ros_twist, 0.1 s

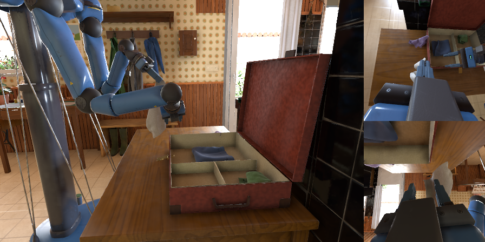R 513 -143 177, 2 80 -60, -98 -9 -15, 50. L 451 10 347, 70 -13 -70, -18 -98 0, 2. Base. Camera 505 -1019 388, 5 97 -24, 100 -6 -2

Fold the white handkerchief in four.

right_twist: {linear: {x: 0.000, y: 0.110, z: 0.016}, angular: {x: 0.58, y: 0.33, z: -0.19}}
right_gripper: {position: 0.050}
left_twist: {linear: {x: 0.000, y: 0.000, z: 0.000}, angular: {x: 0.00, y: 0.00, z: 0.00}}
left_gripper: {position: 0.000}
cmd_vel: {linear: {x: 0.000, y: 0.000}, angular: {z: 0.00}}
